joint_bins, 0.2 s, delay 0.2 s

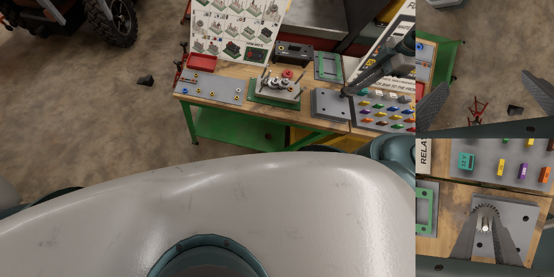R joints 76 95 -81 98 91 -85 -63, 403 -685 84, 0 0 -100, -92 40 0, 26. L joints 107 39 -89 84 -78 103 -133, 657 266 294, 0 0 -100, 0 100 0, 128. Torso joints 678. Head -10 69. Camera 110 -12 550, 35 -6 -93, -17 -98 0

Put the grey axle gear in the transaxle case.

128 128 128 128 128 128 128 52 128 128 128 128 128 128 128 255 128 128 128
